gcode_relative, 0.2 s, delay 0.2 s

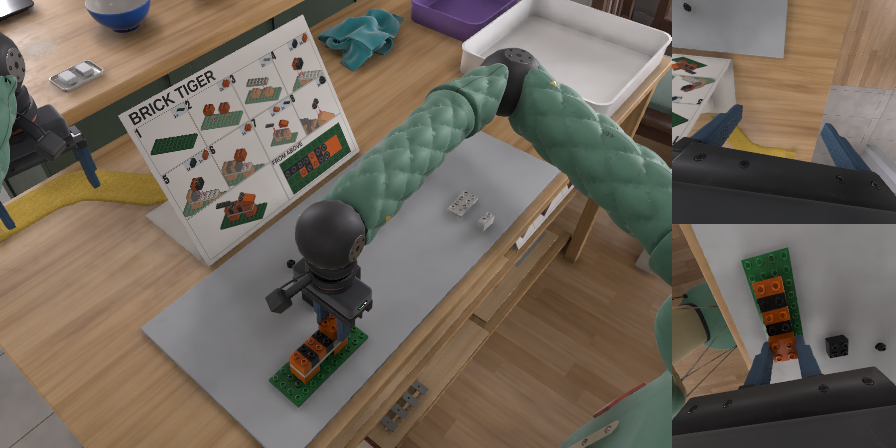R 509 126 69, 0 0 -100, 99 14 0, 31. L 820 367 266, 0 0 -100, 0 100 0, 110. Camera 126 427 829, 52 -42 -74, -64 -76 -2

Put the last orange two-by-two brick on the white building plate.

T1 G91 G1 X0.1 Y-2.3 Z-0.6 A0.0 B0.0 C0.0 S18.4
T2 G91 G1 X0.3 Y-0.5 Z0.0
